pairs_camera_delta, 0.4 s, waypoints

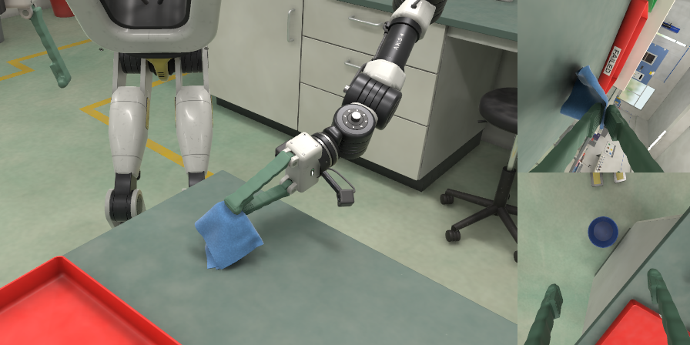R -382 -149 874, 0 84 54, 100 -2 3, 124. L -37 55 866, -79 50 -34, -3 -59 -81, 3. Camera 1408, 0 -84 -54

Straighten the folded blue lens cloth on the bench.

R: position x=+0 y=+0 z=-1 | L: position x=+20 y=+5 z=+25 rotation rx=-0.1 ry=+0.0 rz=+0.0 grip=+2
